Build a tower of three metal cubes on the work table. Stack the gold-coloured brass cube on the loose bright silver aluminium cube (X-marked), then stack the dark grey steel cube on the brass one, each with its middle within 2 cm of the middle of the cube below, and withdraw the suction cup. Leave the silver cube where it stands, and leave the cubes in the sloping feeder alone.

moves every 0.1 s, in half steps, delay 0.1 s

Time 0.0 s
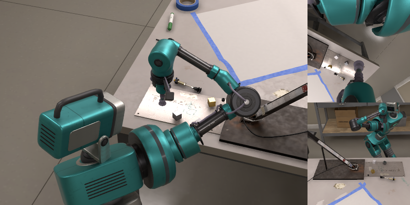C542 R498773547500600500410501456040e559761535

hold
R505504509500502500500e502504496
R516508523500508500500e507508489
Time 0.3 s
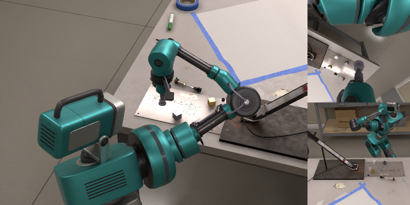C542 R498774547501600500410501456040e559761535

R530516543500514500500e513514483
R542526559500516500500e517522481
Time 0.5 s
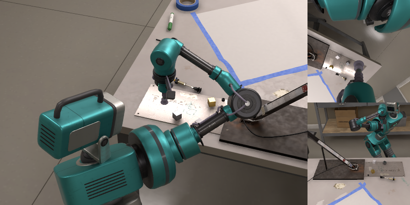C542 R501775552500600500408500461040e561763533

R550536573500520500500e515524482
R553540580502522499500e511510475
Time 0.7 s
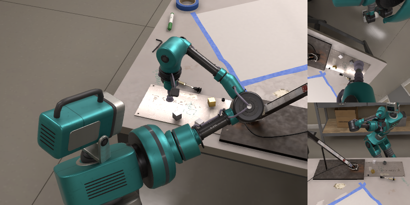C542 R505778557500600500406500466040e562765532

R555542581502524499500e506486464
R557546580502528499500e501474467
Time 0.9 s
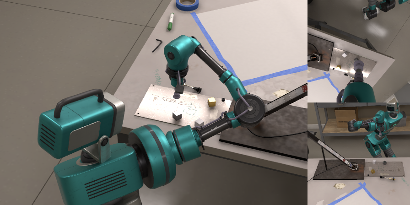C542 R511783566500600500403500474040e563767529

R558548582502530499500e497486488
R557550580502530499500e497504511
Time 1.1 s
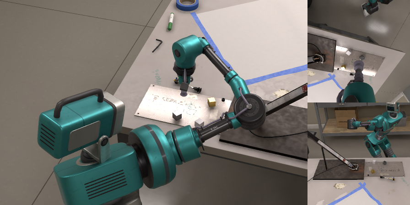C542 R518788575500600499401500485040e563764526

R554552579502530499500
R551552579502530499500
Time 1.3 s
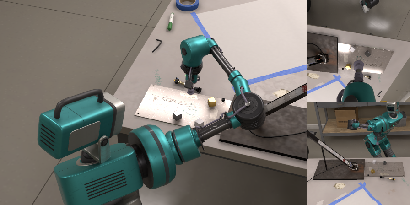C542 R526795586500600499400500499040e563765528

R551556579502530499500
R552558576502530499500
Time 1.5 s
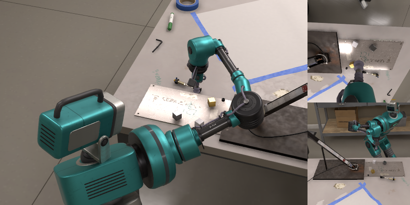C542 R530799592500600499400500507040e563766530

R549562575502528499500
R546564573502526499500
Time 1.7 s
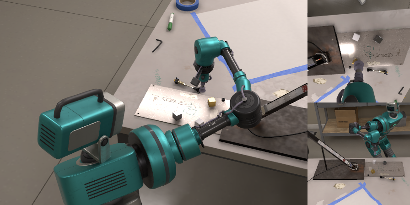C542 R537808603500600499402500521040e562772537

R543566568502524499500
R538566559502522499500
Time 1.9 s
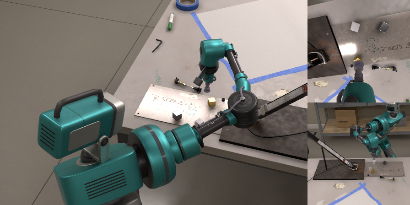C542 R542815610500600499405500530040e560777543

R527556545502518499500
R516542528502514499500
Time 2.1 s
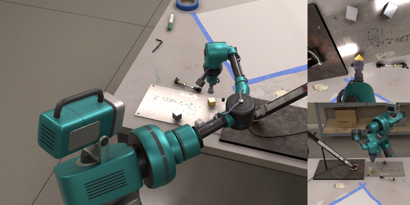C542 R545820614500600499406500535040e560781545

R508524514502510499500
R503508505
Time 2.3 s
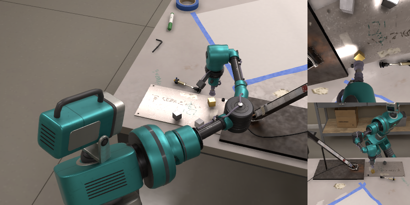C542 R547824617500600499408500540040e559788548

hold
hold
R501510502
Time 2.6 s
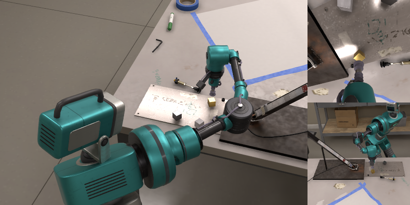C542 R547824617500600500408500540040e559788548

R501522502
R501526502
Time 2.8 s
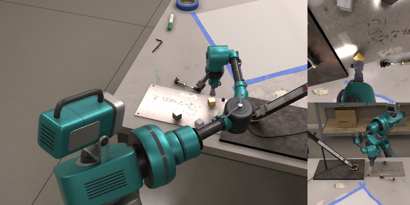C542 R547825617500600500408500540040e559788548

R499524503
R499522503
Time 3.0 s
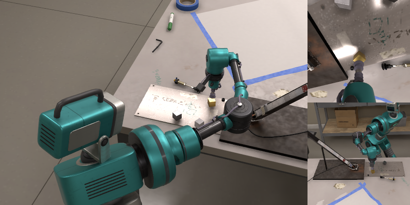C542 R547829617500600500408500540040e559788548

R501518502500500500460
R500512500
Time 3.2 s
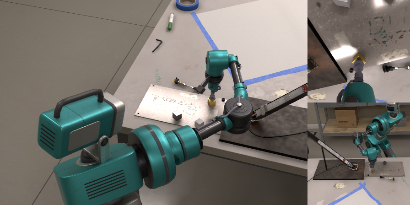C542 R547831617500600500408500540040e559788548

R500508500
R500506500
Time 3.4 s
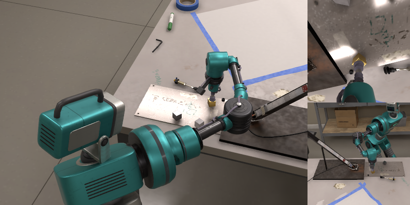C542 R547832617500600500408500540000e559788548

hold
hold
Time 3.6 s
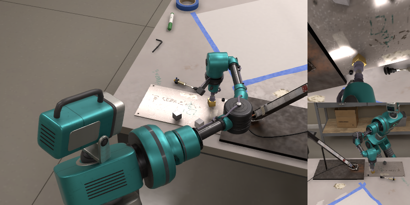C542 R547832617500600500408500540000e559788548

R499488498
R499470494
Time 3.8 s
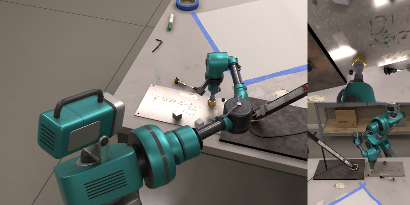C542 R547832617500600500408500540000e559788548

R488454472502500499500e509440476
R474450445e513408455
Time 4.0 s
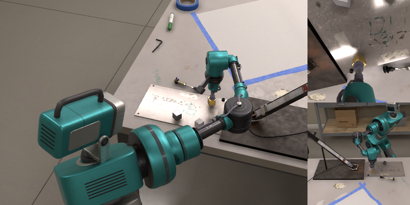C542 R547829617500600500408500540000e559787547

R466456420500500500500
R464468408
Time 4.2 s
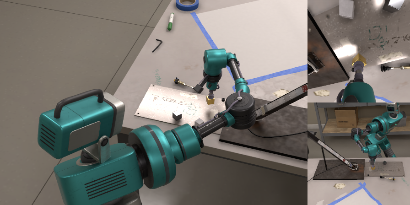C542 R543823609502600501408501540000e561771538

R464484408
R464494417
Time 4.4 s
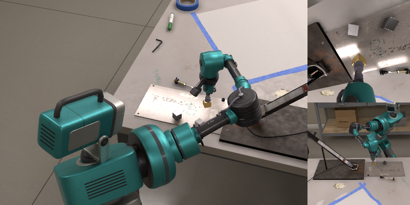C542 R539820599502600501408501540000e562764530

R472504442
R482512466
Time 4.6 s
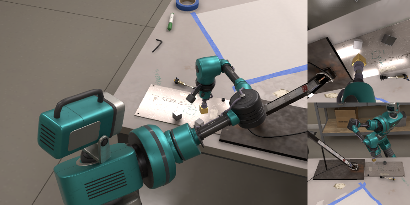C542 R536820592502600501408501540000e562762527

R491510485498500501500
hold
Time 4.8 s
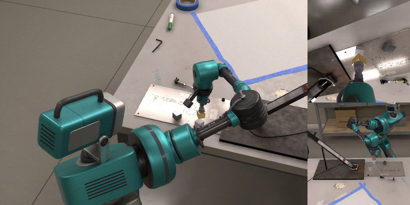C542 R533822588501600500408501540000e562761525

hold
hold
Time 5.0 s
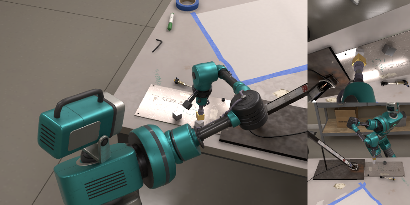C542 R533822588501600500408501540000e562761525

R498508501
R498518501
R498518501
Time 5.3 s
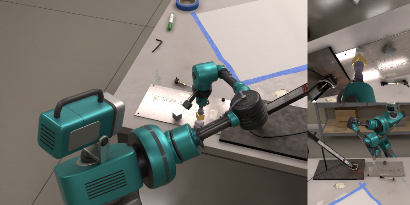C542 R533823588501600500408501540000e562762525

R498514501
R497510499
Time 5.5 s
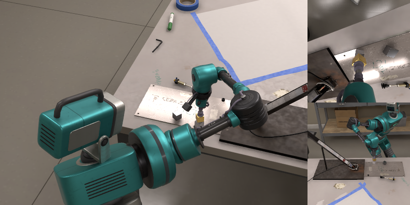C542 R533825588501600500408501540000e562762525

R497508499500500500530
R500506500
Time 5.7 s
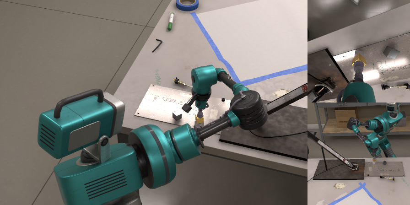C542 R533826588501600500408501540000e562762526

hold
hold
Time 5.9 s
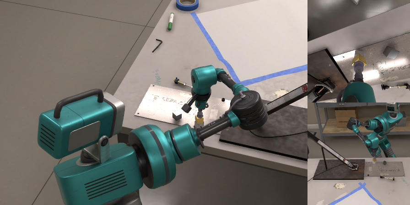C542 R533826588501600500408501540040e562762526

hold
hold
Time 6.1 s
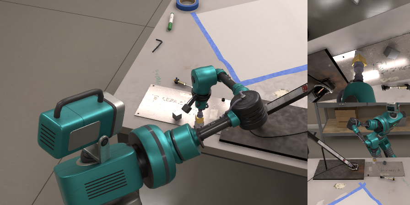C542 R533826588501600500408501540040e562762526

R496488500
R487474505
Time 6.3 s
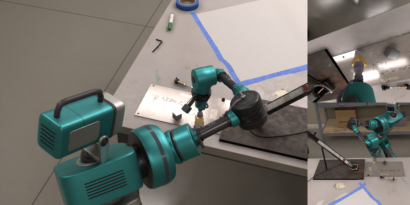C542 R533826588501600500408501540040e562762526

R465474519
R441480533
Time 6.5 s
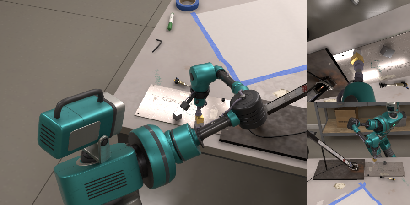C542 R529822590501600500408501540040e562763529

R425494542
R423506543e488592586
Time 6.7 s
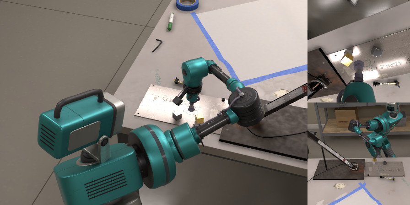C542 R523821593501600500408501540040e561765532

R442514532e490608569
R467516519
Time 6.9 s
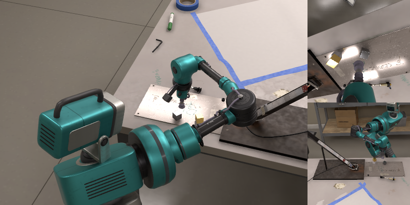C542 R514823598501600499408501540040e560780545

R485510506500500500500
hold
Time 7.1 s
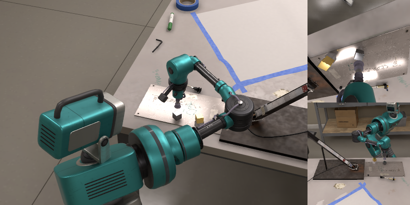C542 R512824599501600500408501540040e559784546

hold
hold
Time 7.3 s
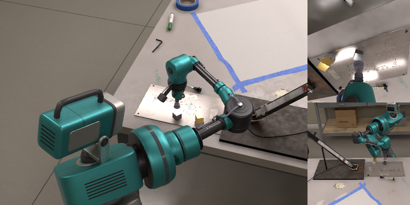C542 R512824599501600499408501540040e559787547

R500510500
R499522498
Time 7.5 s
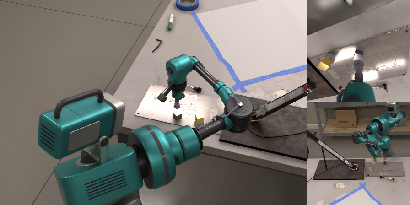C542 R512825599501600500408501540040e559786547

R501528497
R500528500
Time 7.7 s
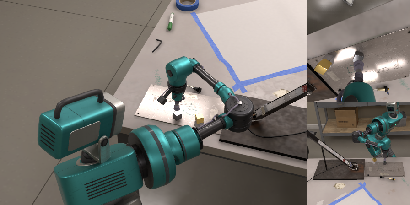C542 R512827599501600500408501540040e559786547

R500524500
R500518500500500500460
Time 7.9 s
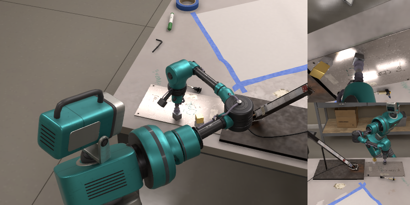C542 R512831599501600499408501540040e559785547

R500512500
R500510500
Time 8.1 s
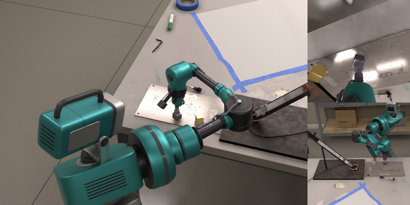C542 R512832599501600499408501540040e559785547

hold
hold
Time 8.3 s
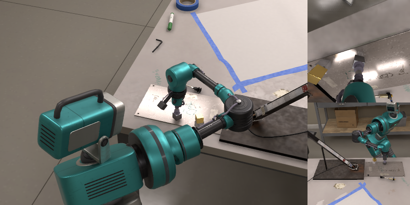C542 R512832599501600500408501540000e559785547

hold
R500488500
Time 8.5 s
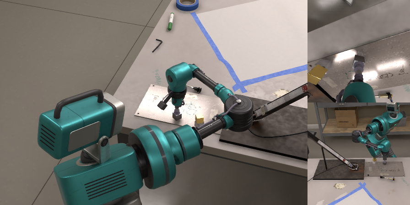C542 R512833599501600500408501540000e559785547

R503472498
R512454493
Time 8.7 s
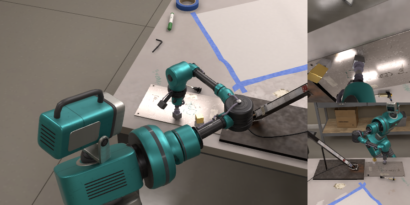C542 R513830599501600500408501540000e559783546

R524440486
R545438473
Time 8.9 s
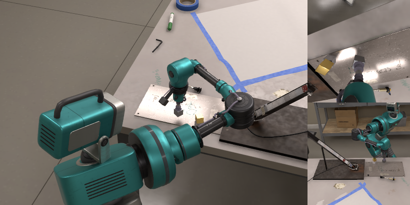C542 R515823597501600500408501540000e560776543

R563444465
R569460464
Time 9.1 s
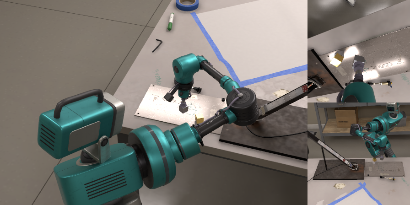C542 R522817593501600500408501540000e561767535

R562480468
R544494476
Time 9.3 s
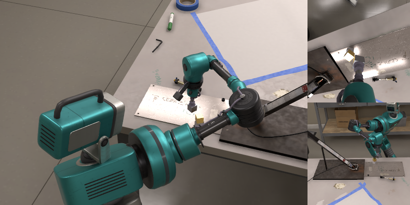C542 R529815590501600500408501540000e562763528

R527502486500500500500
R512504493
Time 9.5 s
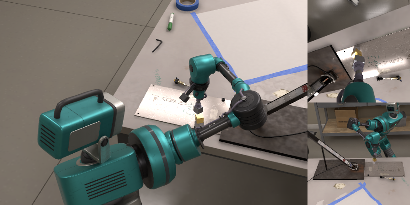C542 R531815588501600500408501540000e562762526

hold
hold
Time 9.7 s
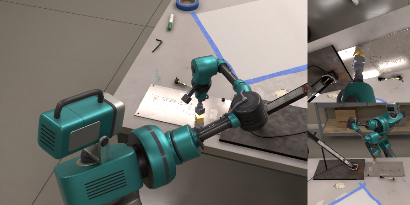C542 R532815587500600500408500540000e562762524

hold
R501510502
R499522503
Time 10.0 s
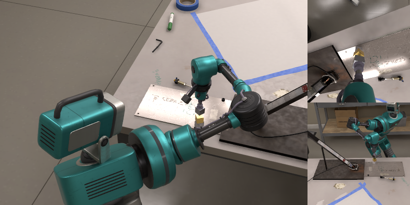C542 R532816588501600500408501540000e562762524

R498520501
R499514498
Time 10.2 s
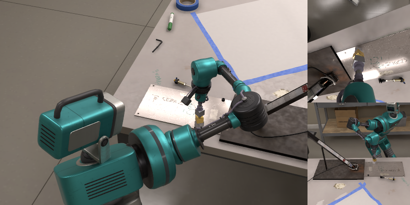C542 R532818588500600500408501540000e562762525

R500510500
R500508500500500500530
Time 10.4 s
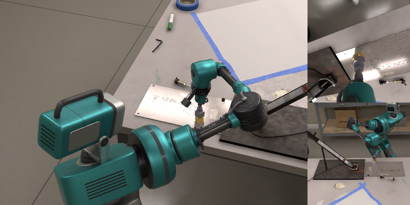C542 R532820588501600500408501540000e563763525

hold
hold
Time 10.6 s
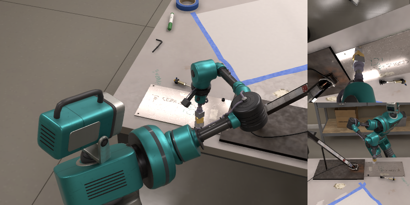C542 R532820588501600500408501540040e563763525

hold
hold
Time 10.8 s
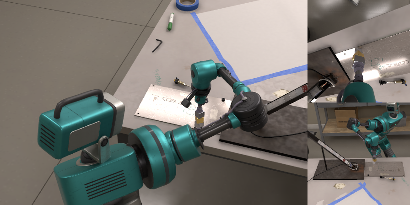C542 R532820588501600500408501540040e563763525

hold
R500492500
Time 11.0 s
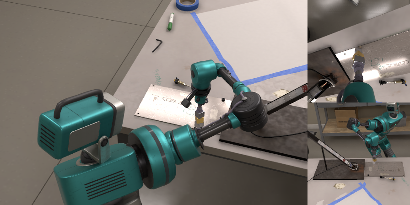C542 R532820588501600500408501540040e563763525

R498478501
R497460499
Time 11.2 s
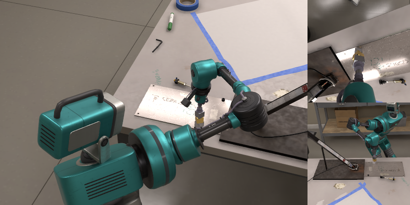C542 R532818588501600500408501540040e562762525

R499444498
R502426499
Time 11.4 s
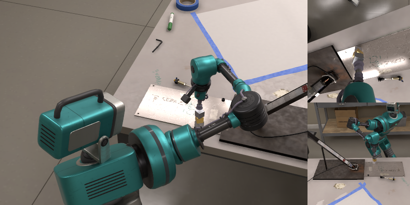C542 R532812588501600500408501540040e562761524

R503414501
R500420500
